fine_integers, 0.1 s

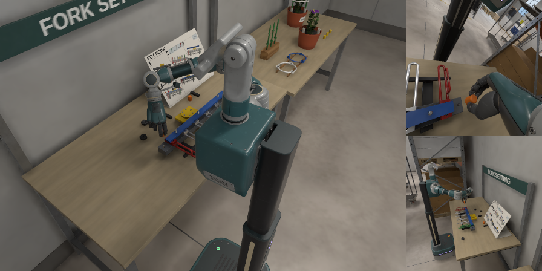R 437 -119 162, 0 0 -100, -70 71 0, 13, tips 15 31 124, 23 60 125, 6 59 125, -10 43 56, -22 41 51. Base. Camera -218 601 1074, 38 -61 -70, -85 -53 0
43706,-11941,16197,-11845,29035,37,1309,1501,3127,12421,2327,5978,12472,562,5894,12485,-993,4288,5553,-2185,4146,5083,0,0,0

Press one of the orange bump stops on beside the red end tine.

43681,-11892,12971,-16079,26966,-81,25,1568,5022,11820,2224,5154,12203,536,5013,12094,-1010,4272,5560,-2113,4062,5164,-10,5,-5
